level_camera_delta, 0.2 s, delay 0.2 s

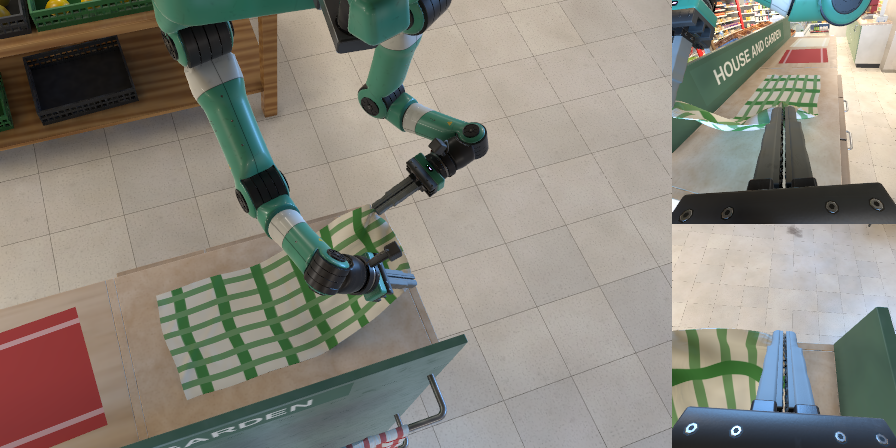R 234 1172 471, 70 68 23, 31 0 -95, 2. L 184 1181 635, -80 21 -57, -58 0 81, 2. Base. Camera 2488, 7 89 45, 100 -8 0

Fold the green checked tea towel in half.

R491433489503502491499 L496438494476497533501 B500500500
